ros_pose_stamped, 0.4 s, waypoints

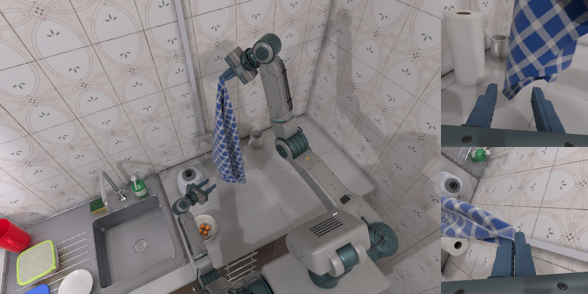R 708 -11 1677, 55 49 -68, 56 38 73, 2. L 686 122 1070, 40 -89 -24, -91 -41 0, 40. Camera -10 277 2236, 60 -20 -77, -41 -91 -8
right_pose: {position: {x: 0.7081, y: -0.0107, z: 1.6769}, orientation: {x: 0.412, y: 0.817, z: 0.374, w: 0.149}}
right_gripper: {position: 0.0019}
left_pose: {position: {x: 0.6863, y: 0.1221, z: 1.0705}, orientation: {x: 0.661, y: -0.429, z: 0.517, w: 0.334}}
left_gripper: {position: 0.0403}

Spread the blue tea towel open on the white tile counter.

right_pose: {position: {x: 0.7079, y: -0.0108, z: 1.6771}, orientation: {x: 0.412, y: 0.817, z: 0.374, w: 0.149}}
right_gripper: {position: 0.0002}
left_pose: {position: {x: 0.6862, y: 0.1222, z: 1.0706}, orientation: {x: 0.661, y: -0.429, z: 0.517, w: 0.334}}
